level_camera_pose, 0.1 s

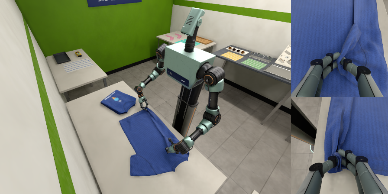R -1 1060 997, 33 87 -38, -76 0 -66, 0, tips 0 -4 145, 12 5 148, -12 4 146. L 189 1054 538, -24 88 40, 86 0 52, 0, tips 0 7 146, 12 -6 148, -12 -6 147. Base. Camera 1895, 0 67 75, 100 0 0
R500765499533587462424500434000t500500500i500500500m500500500 L547763384476588540586500552000t500500500i500500500m500500500 B500500500

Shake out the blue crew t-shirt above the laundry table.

R499765499533587462424500434001t500514491i500488492m500489494 L546764384t500483489i500513492m500512493
